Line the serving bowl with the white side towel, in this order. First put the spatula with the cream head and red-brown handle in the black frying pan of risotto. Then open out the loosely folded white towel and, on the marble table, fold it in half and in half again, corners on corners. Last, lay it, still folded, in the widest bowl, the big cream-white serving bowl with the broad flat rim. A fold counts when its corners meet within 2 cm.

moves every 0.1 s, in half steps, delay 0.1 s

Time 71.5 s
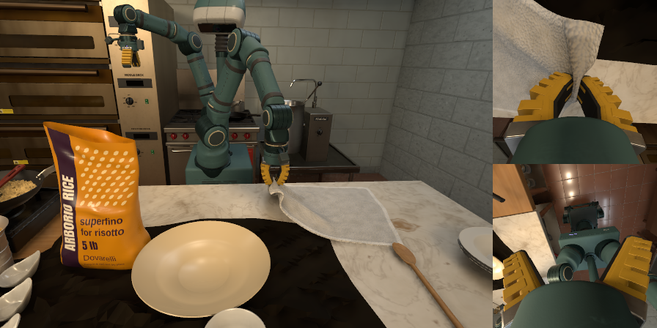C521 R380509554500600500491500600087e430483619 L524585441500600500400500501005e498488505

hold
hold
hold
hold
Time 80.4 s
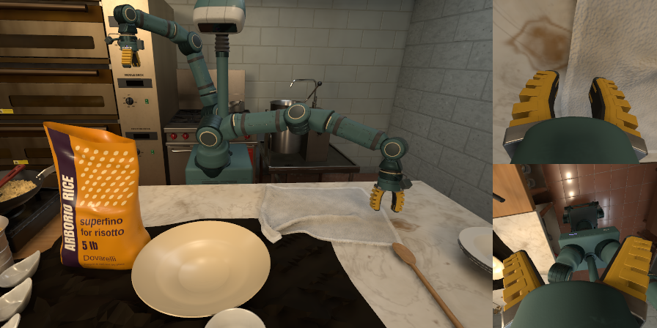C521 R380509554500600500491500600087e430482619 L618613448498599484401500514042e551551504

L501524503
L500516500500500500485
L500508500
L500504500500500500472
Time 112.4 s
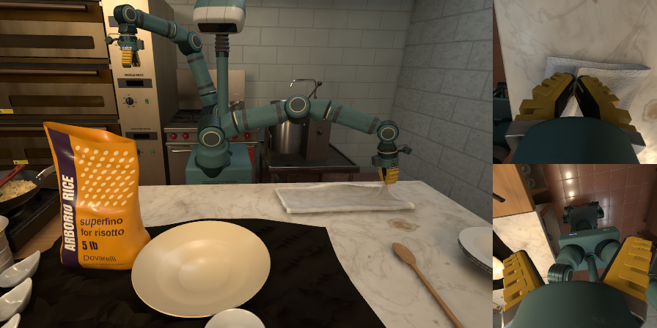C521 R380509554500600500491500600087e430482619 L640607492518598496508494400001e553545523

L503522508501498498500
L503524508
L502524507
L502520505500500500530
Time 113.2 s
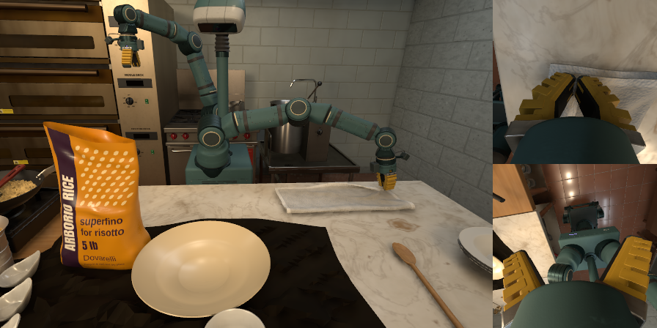C521 R380509554500600500491500600087e430482619 L641613494519598496508495400001e554548524

L502500501
hold
hold
hold
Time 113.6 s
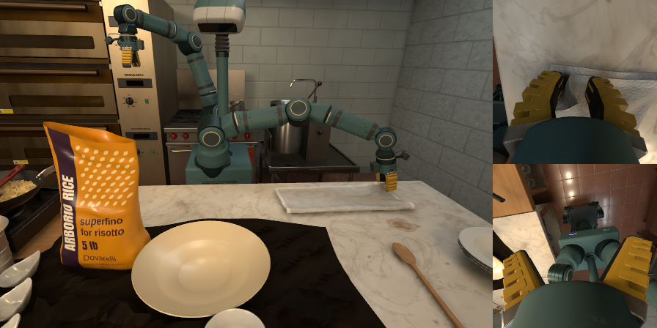C521 R380509554500600500491500600087e430482619 L641613494519598496508495400032e554548524

hold
L499498508
L498492516
L498480527
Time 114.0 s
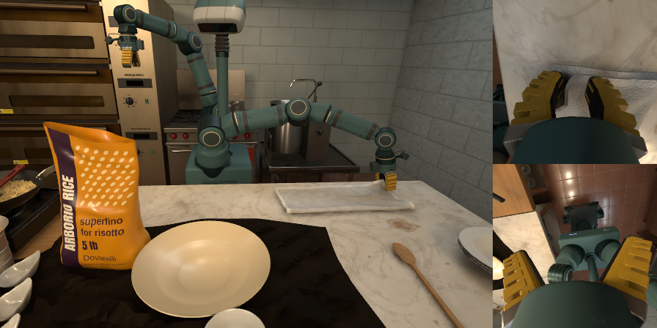C521 R380509554500600500491500600087e430482619 L641612496519598496508495400032e554547525

L496468533
L491452529502502501500
L484440519501506503500e484452513
L466444504502514505500
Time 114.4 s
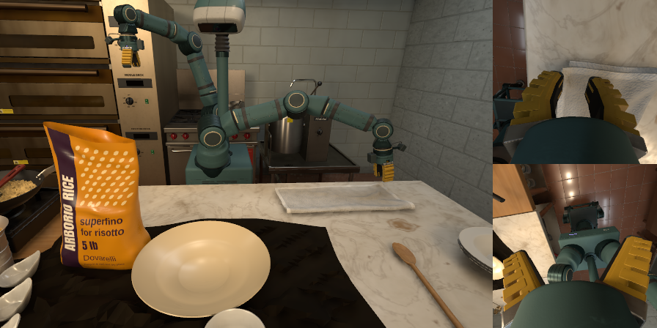C521 R380509554500600500491500600087e430482619 L638600502518598496505495400032e551538530

L449460489504522506500
L433474478504530506500
L427484473503534508500
L421488471505536510500
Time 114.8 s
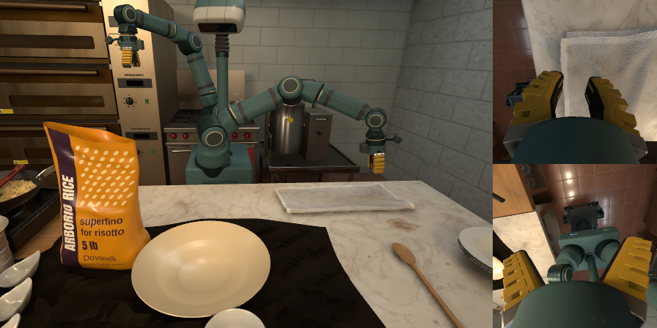C521 R380509554500600500491500600087e430482619 L623595497513599496482498402032e544524533

L421488471505536510500
L419488471505536509500
L419488471505536509500
L421488471505534509500
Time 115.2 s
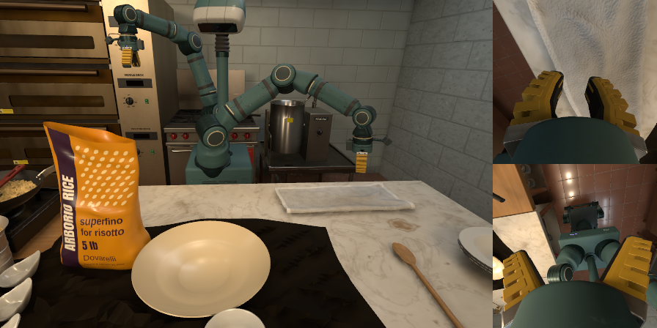C521 R380509554500600500491500600087e430482619 L606592491506600498456500410032e538514535

L421488471505534509500
L420492473505536509500
L421496476503536508516
L420500479502536505500
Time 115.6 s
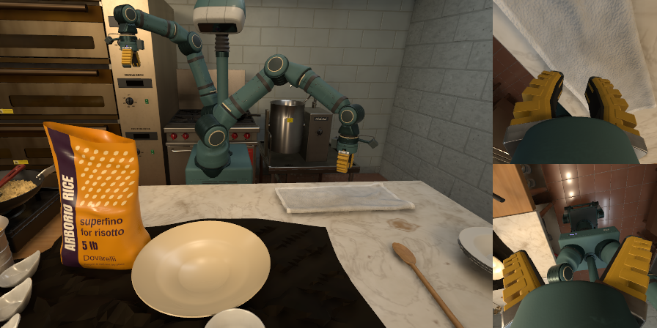C521 R380509554500600500491500600087e430482619 L590591485501600500436501423032e531507535

L419506483501536503500
L416508484499538502500
L418510485499538502500
L420510486499536502500
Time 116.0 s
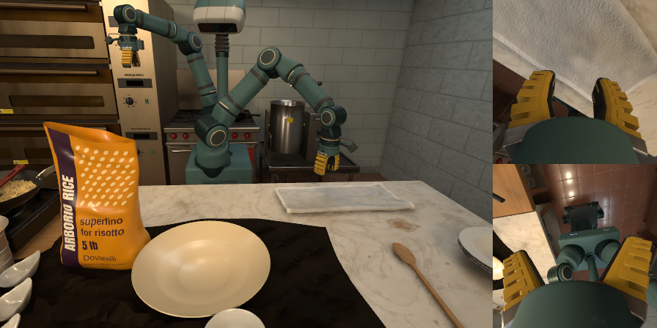C521 R380509554500600500491500600087e430482619 L572593482500600500417500444049e524501537

L420510486499536502500
L418510485500536500500
L420510486500534500500
L423508487499534502500
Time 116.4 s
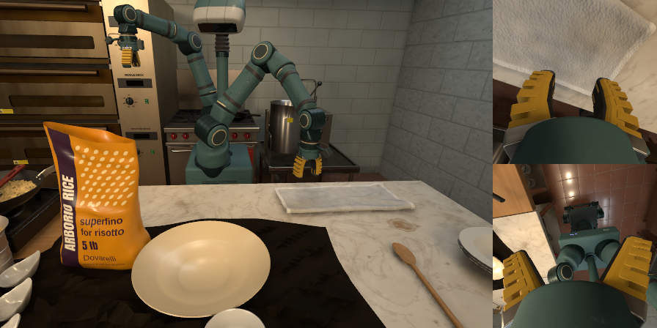C521 R380509554500600500491500600087e430482619 L554595478501600500405501469049e519496537

L430508488499532502500
L447506492500522500500
L464504494500516500500
L484502496
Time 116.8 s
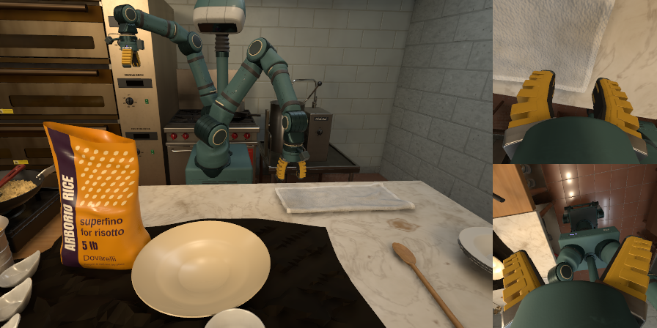C521 R380509554500600500491500600087e430482619 L541596476501600500401501487049e515494536

hold
hold
hold
L500514500
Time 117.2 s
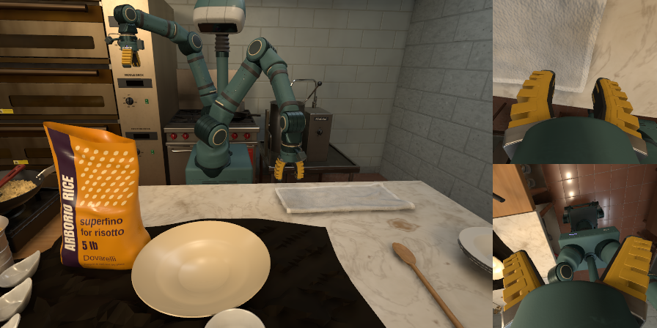C521 R380509554500600500491500600087e430482619 L541596476500600500401500488049e516494536

L498528499
L496546500e523516479
L496554500502498501500
L496548500
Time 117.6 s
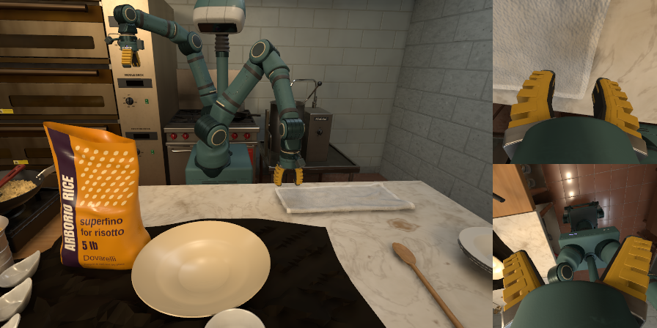C521 R380509554500600500491500600087e430482619 L540605476500600500401500487049e520497532

L498534499500498500500
L500518500
hold
hold
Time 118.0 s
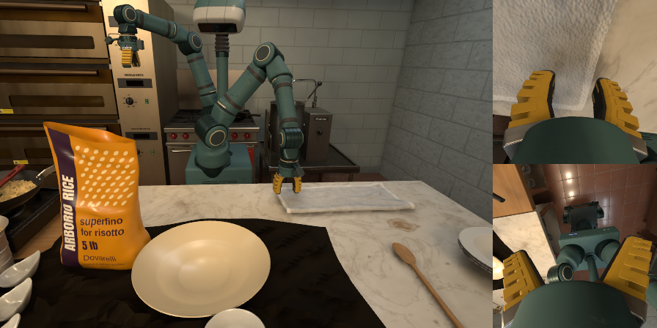C521 R380509554500600500491500600087e430482619 L540610476500600500401500486049e522498529

hold
L507488503500496500500
L517478505500492500500
L531468508500486500500
L546462514500478500500
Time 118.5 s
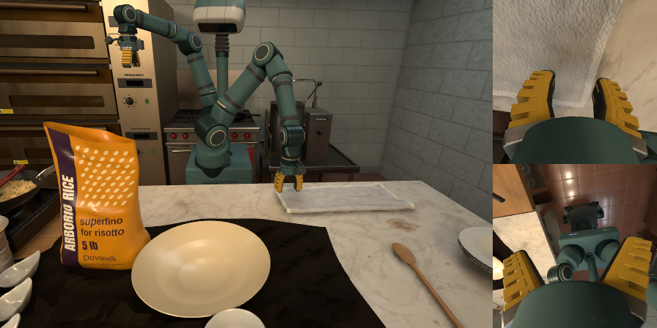C521 R380509554500600500491500600087e430482619 L543607477500600500402500482049e521497532

L562464518498472499500
L576468521498466499500
L582480521500464500500
L584490522500464500500
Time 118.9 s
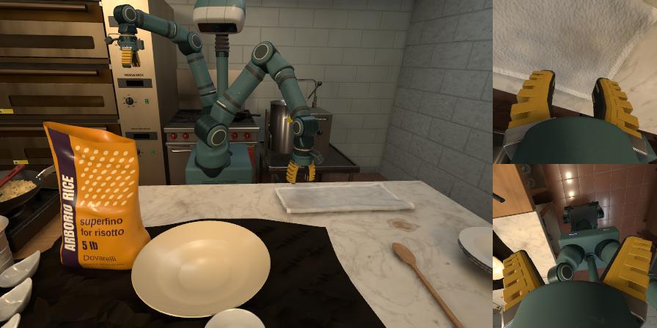C521 R380509554500600500491500600087e430482619 L557599481500600500408500460049e522498537

L584494522500464500500
L583494524500464500500
L583494524501464498500
L585494525501464498500
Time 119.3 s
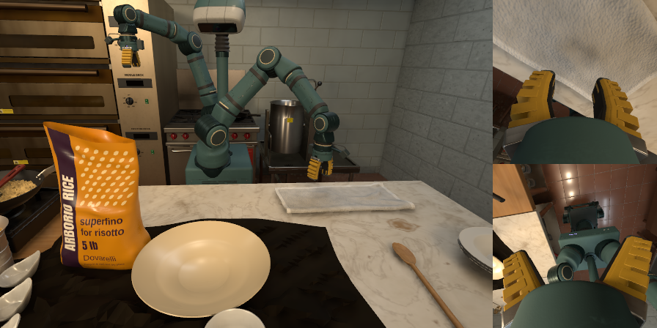C521 R380509554500600500491500600087e430482619 L578598487500600500425499433049e527503537

L585496525501464498500
L585498525501464498491
L586500523499464497500
L584506522500462496500
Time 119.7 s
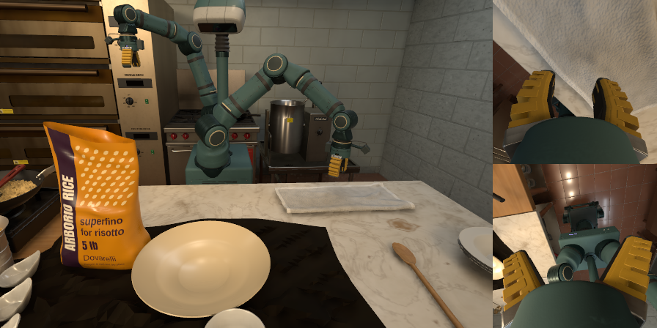C521 R380509554500600500491500600087e430482619 L597597493501600499447500415049e535511536

L579510522498464493500
L581512523498464493500
L581514523498464493500
L582516521499464491500
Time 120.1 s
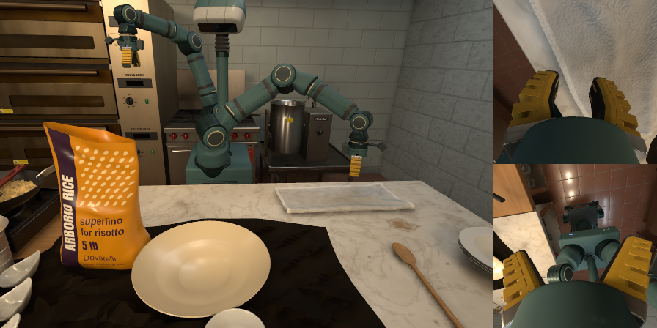C521 R380509554500600500491500600087e430482619 L613599497504600499469501405042e542521534

L580514521499466491500
L577514522498466493500
L573514522498468493500
L561512515498474493500
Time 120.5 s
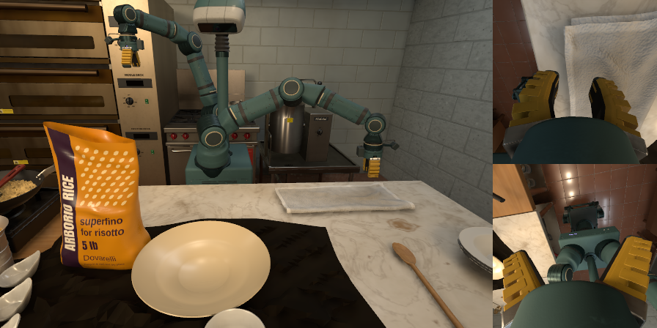C521 R380509554500600500491500600087e430482619 L632603503509600500498500400042e550535530

L545508511500480494500
L529504507500486496500
L514502503
hold
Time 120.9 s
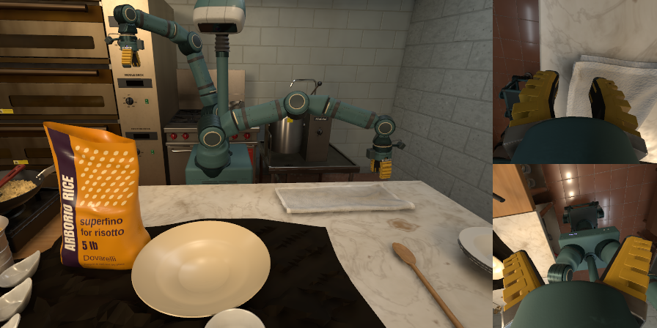C521 R380509554500600500491500600087e430482619 L639604505512599501509500400042e552543527

L500500500
hold
hold
L493500497500504500500
L481498495501508503500
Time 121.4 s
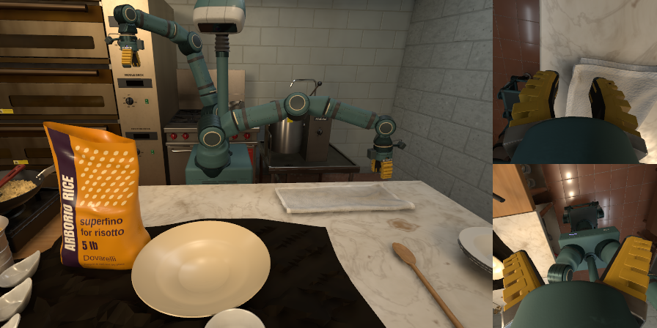C521 R380509554500600500491500600087e430482619 L638604505512599501508500400042e552542527

L466494489501516503500
L454492486501522503500
L440492483500528504500
L431490479502532507500
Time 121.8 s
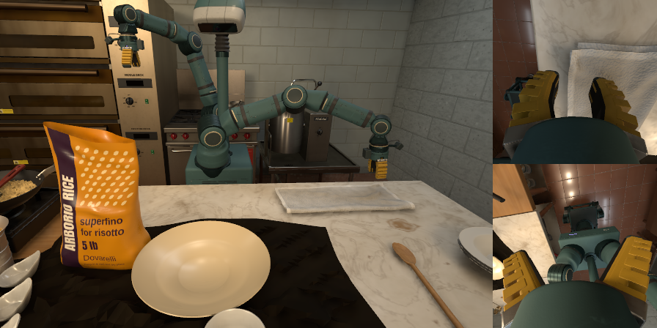C521 R380509554500600500491500600087e430482619 L629602502510600500492501400042e548531531

L427488478502534507500
L427490478502534507500
L427490478502534507500
L425490477502534507500
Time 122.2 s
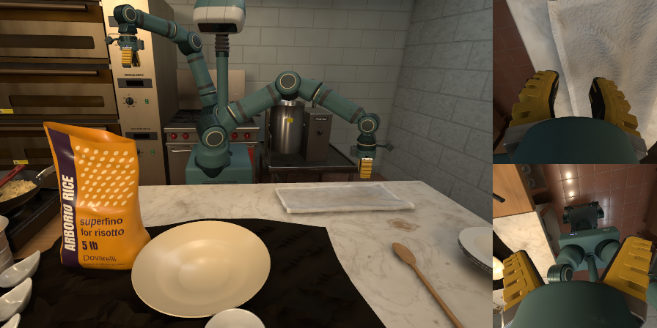C521 R380509554500600500491500600087e430482619 L613600497505600499467501406042e541520534

L425490477502534505500
L427490478502534505500
L427494478502534507500
L427498478500534506500
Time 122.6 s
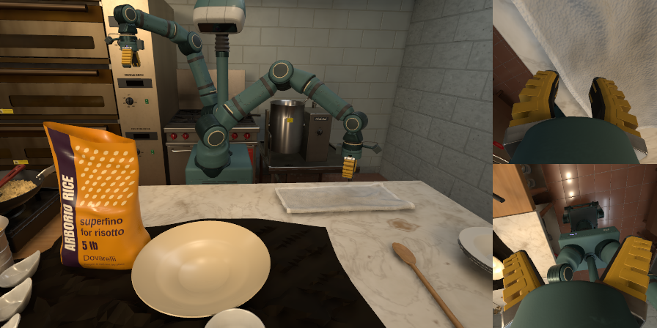C521 R380509554500600500491500600087e430482619 L598598492502600500446501416042e535511536

L424500479501534503500
L422502480501534503500
L423504478499534502500
L423506478499534502500
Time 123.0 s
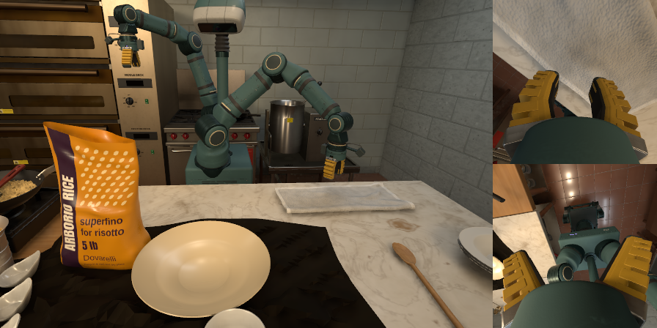C521 R380509554500600500491500600087e430482619 L579599486500600500423500436042e528504537

L421508478500534500500
L421508478500534500500
L421508478499534502500
L421510478499534502500
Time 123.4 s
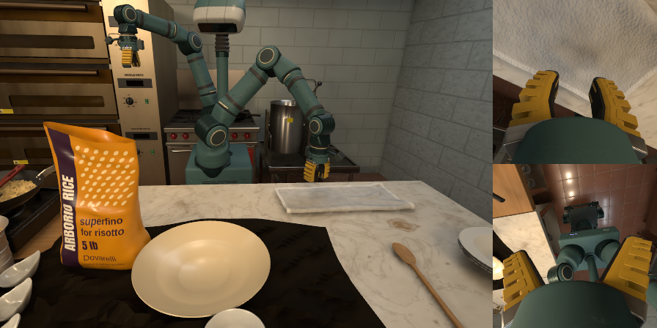C521 R380509554500600500491500600087e430482619 L564600482501600500411501455042e523499535

L424516481500532500500
L427522482500530500506
L436528483499526502500
L449528487499520502500
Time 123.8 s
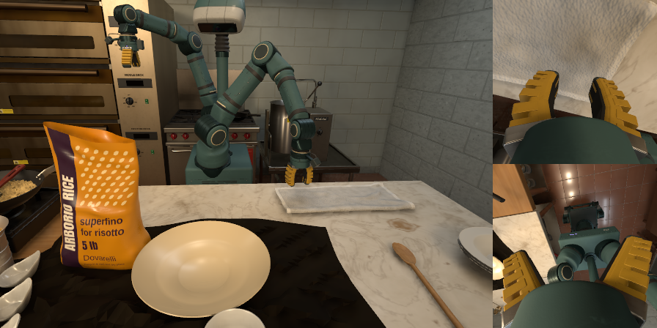C521 R380509554500600500491500600087e430482619 L547604478501600500403501477042e520497532

L466522493500512500500
L478516496500508500500
L488508497
hold
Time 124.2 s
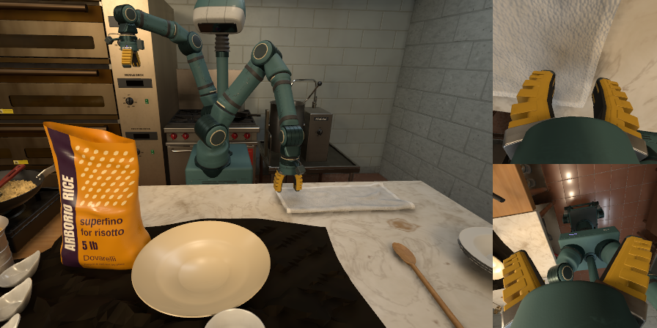C521 R380509554500600500491500600087e430482619 L540609476500600500401500486049e520497528

hold
hold
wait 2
L506510502502500501491e514510503
L510520502e522516498
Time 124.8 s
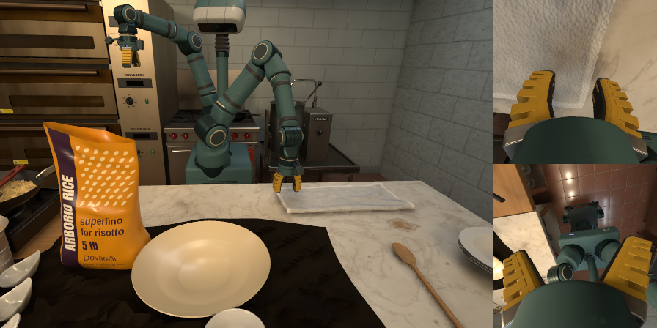C521 R380509554500600500491500600087e430482619 L540609476500600500401500486049e521498529

L511528500e519516490
L506528500e514514486
L502524501e511510487
L500516500500500500485e508506490
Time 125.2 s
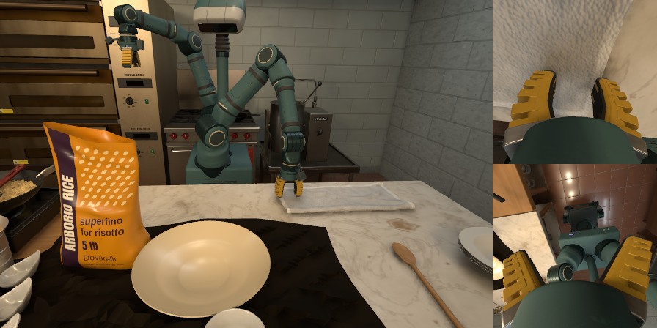C521 R380509554500600500491500600087e430483619 L542615476500600501401500486042e525501526

L499510502e504502495
L499506504500500500490e501500498
L499506504500500500490
L499506504500500500490
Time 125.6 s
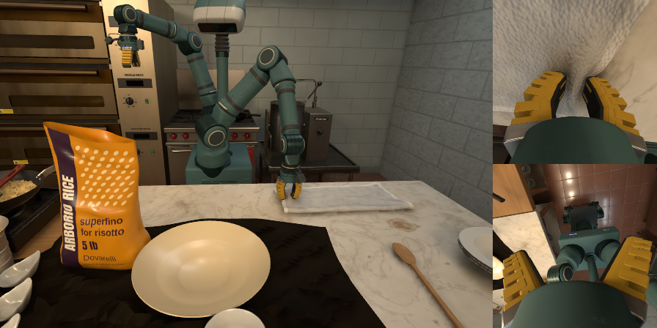C521 R380509554500600500491500600087e430482619 L542616477500600500401500486021e525501526

L499506504499500502490
L499506504499500502493
L499506504500500500493
L497506501502500501495
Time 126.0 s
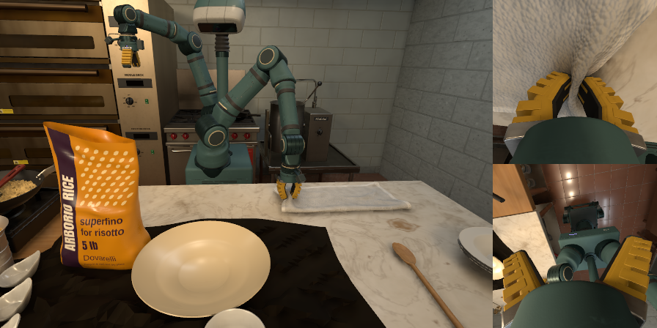C521 R380509554500600500491500600087e430482619 L542616477500600500401500486009e525501526

hold
hold
hold
L499504502
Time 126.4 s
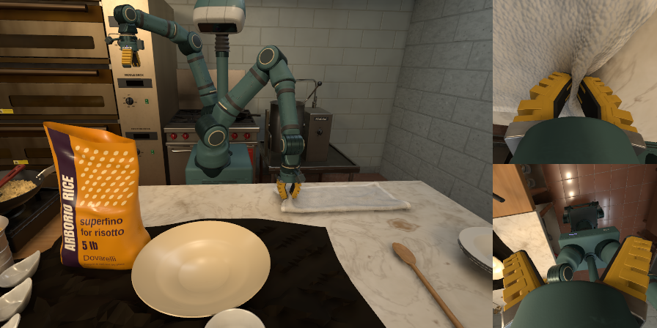C521 R380509554500600500491500600087e430482619 L542616477500600500401500486007e525501526

L502496501500500500490
L506486500
L517468500
L528454500
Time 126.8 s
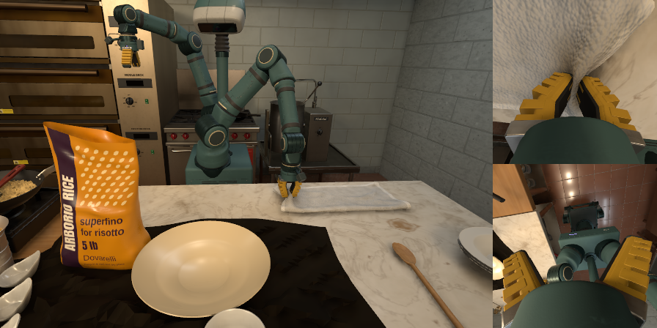C521 R380509554500600500491500600087e430482619 L544613477500600500401500486004e524500529

L542450502
L556454505
L569458505499502502500
L578460505
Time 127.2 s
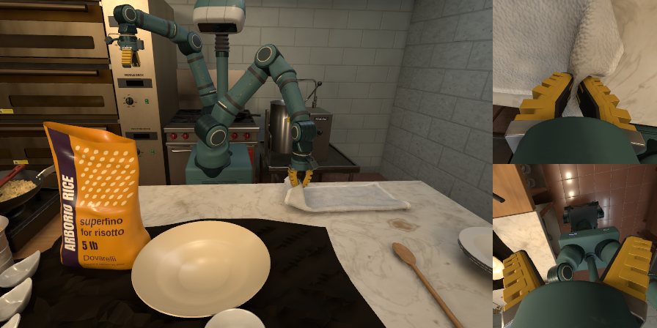C521 R380509554500600500491500600087e430482619 L556602478500600500401500487004e525501536

L581468506500502500500
L583476507
L583484507
L587490508501502498500
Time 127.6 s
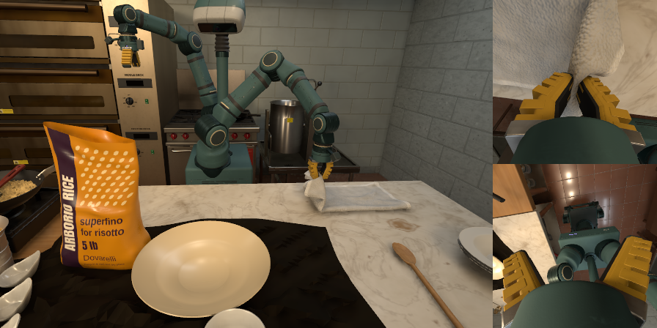C521 R380509554500600500491500600087e430482619 L574596480499600500401499488004e530507539

L589494509
L587496508
L586496506
L588498506500502500500
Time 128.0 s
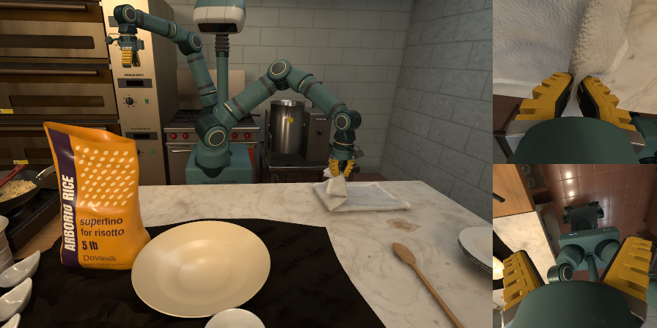C521 R380509554500600500491500600087e430482619 L593595482499600500401499489004e538516538

L585506508
L581514508
L573524505
L567530505
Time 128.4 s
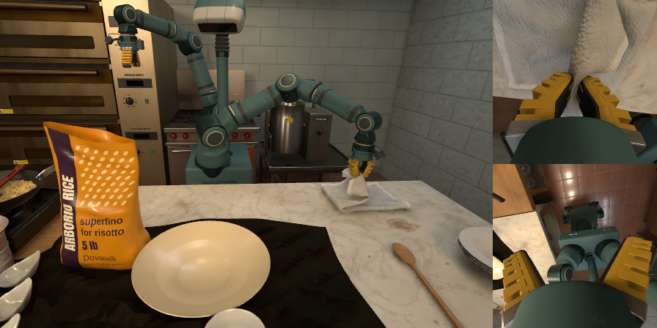C521 R380509554500600500491500600087e430482619 L611598484499600500401499490004e547528533

L564532506
L558530505
L544524502
L528514500
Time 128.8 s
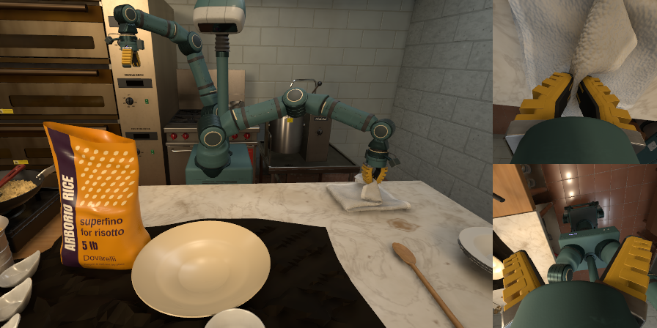C521 R380509554500600500491500600087e430482619 L623604485499600500401499490004e552541527

L514506501
hold
hold
hold
hold
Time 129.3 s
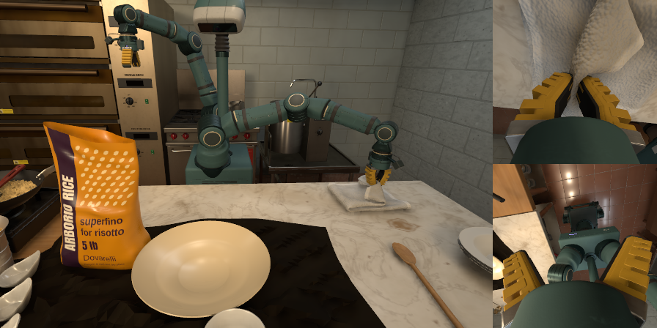C521 R380509554500600500491500600087e430482619 L625605485499600500401499490004e553543526

L506504500499500497500
L513508501
L521514502499500497500
L527520502500500496500
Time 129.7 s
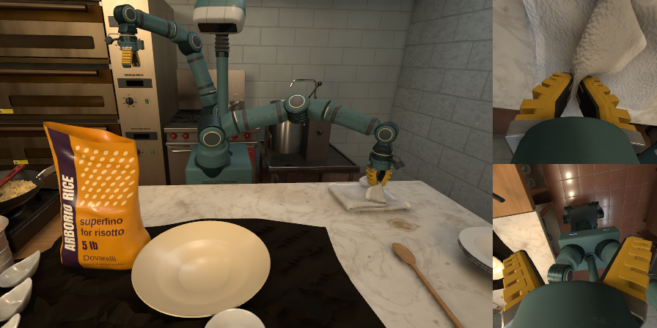C521 R380509554500600500491500600087e430482619 L629607485501600500401501489004e553546524

L527522502498500493500
L523520502497500492500
L516516502498500493500
L511512500500500494500
